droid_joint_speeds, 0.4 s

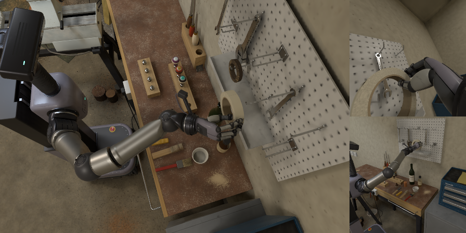R joints 139 45 57 76 17 45 -27, 675 -295 592, 99 17 0, 15 -84 53, 10, tips 13 25 105, 18 48 106, 3 48 105, -11 43 102. Torso joints 787. Camera 472 -510 1255, 4 35 -94, 99 -13 0

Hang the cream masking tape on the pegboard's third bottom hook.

[-0.40, -0.49, 0.08, -0.87, -0.01, -0.32, 0.09, 1.00, 0.000, 0.000, 0.000, 0.000, 0.000, 0.000, 0.000, 0.000, 0.000, 0.000, 0.000, 0.000, -0.002]
